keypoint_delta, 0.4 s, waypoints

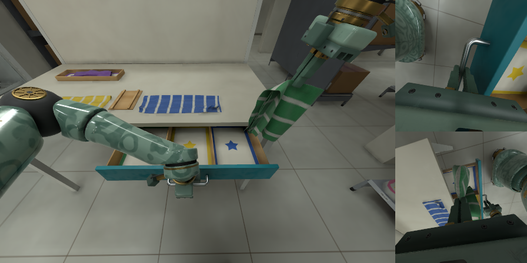R 257 155 333, -18 98 6, 1 7 -100, 3. L -36 467 195, 0 99 17, -1 -17 99, 12. Base. Head 0 46. Camera 1190, 0 72 70, 100 0 0

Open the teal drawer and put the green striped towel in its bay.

R500500500500500495500499504 L501500491499502489498499498 B500500500
